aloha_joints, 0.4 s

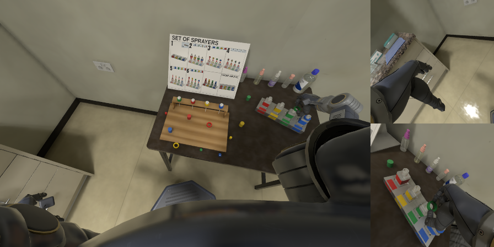R joints -88 -48 120 55 60 -52 -33, 388 -664 98, 1 0 -100, 93 -36 1, 13, tips 18 26 107, 17 65 108, 6 45 63, -10 43 56, -22 41 51. L joints 49 -22 32 130 32 -79 -32, 179 429 165, 0 0 -100, -77 -64 0, 96, tips 15 12 123, 21 -106 124, 4 -106 125, -13 -107 122, -28 -104 102. Torso joints 650. Base. Camera 94 -16 742, 46 -10 -88, -21 -98 0
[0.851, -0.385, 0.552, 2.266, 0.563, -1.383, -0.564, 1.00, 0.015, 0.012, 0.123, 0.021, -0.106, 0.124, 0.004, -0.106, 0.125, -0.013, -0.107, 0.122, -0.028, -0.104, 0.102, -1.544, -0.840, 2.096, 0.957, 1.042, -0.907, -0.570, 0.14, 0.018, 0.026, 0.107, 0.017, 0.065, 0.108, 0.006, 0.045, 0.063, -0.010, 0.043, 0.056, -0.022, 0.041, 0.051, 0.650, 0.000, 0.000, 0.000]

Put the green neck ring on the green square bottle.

[0.851, -0.385, 0.552, 2.267, 0.563, -1.382, -0.564, 1.00, 0.015, 0.012, 0.123, 0.021, -0.106, 0.124, 0.004, -0.106, 0.125, -0.013, -0.107, 0.122, -0.028, -0.104, 0.102, -1.538, -0.836, 2.093, 0.966, 1.038, -0.908, -0.567, 0.00, 0.018, 0.031, 0.104, 0.019, 0.055, 0.103, 0.006, 0.045, 0.062, -0.010, 0.043, 0.055, -0.021, 0.041, 0.051, 0.650, 0.000, 0.000, 0.000]
